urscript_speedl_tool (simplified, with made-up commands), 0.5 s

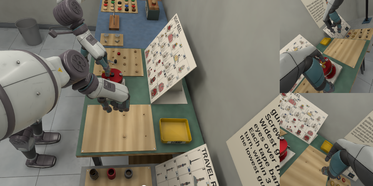R -46 559 365, 0 100 0, 100 0 7, 11, tips 22 36 153, 23 80 155, 9 55 92. L -151 583 594, 0 100 0, -90 0 44, 62, tips 21 -3 153, 21 -117 154, 9 -54 93. Base. Camera 728, 6 78 62, 100 -8 0

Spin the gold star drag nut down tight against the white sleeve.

right: speedl(in_tool([0.000, 0.000, 0.000, 0.00, 0.00, 0.00]), a=5)
right: rq_move(231)
right: set_thumb([0.000, 0.000, 0.000])
right: set_index([0.000, 0.000, 0.000])
right: set_middle([0.000, 0.000, 0.000])
left: speedl(in_tool([-0.037, 0.054, 0.001, 0.00, 0.00, 0.00]), a=5)
left: rq_move(130)
left: set_thumb([0.000, 0.000, 0.000])
left: set_index([0.001, 0.009, 0.003])
left: set_middle([0.000, 0.000, 0.000])
set_base([0.000, 0.000, 0.000])
